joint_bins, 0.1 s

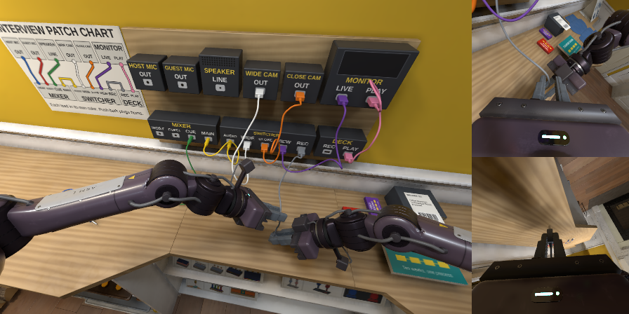R joints 37 79 -68 127 -29 2 69, 385 -128 96, 25 69 -67, -83 51 21, 11. L joints 67 37 -82 116 -37 -6 97, 401 -123 198, 8 -82 -56, -87 -33 36, 18. Torso joints 744. Base. Head -2 44. Camera 137 -5 659, 72 -3 -70, -4 -100 0

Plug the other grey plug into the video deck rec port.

128 129 128 128 128 129 127 0 129 131 129 130 127 129 129 38 128 128 128 128 128 128
